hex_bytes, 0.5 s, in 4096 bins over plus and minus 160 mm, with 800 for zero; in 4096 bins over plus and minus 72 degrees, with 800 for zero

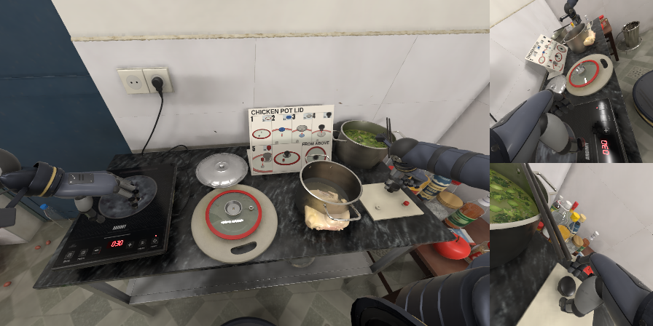R 565 533 450, 0 100 0, 98 0 20, 51, tips 15 15 124, 24 81 125, 6 81 125, -10 40 65, -21 39 59. L -320 403 255, 0 100 0, -84 0 -55, 60, tips 15 -10 125, 21 -84 125, 4 -84 125, -12 -85 122, -27 -87 109. Base. Head -18 43. Camera 576, 0 68 73, 100 0 0

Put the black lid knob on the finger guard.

7F57FF80D800800800A447FE88980080077080080076E80080D8008097F380080B80080080080080080060D800800800800800800800800800800800800800800800800800800800800
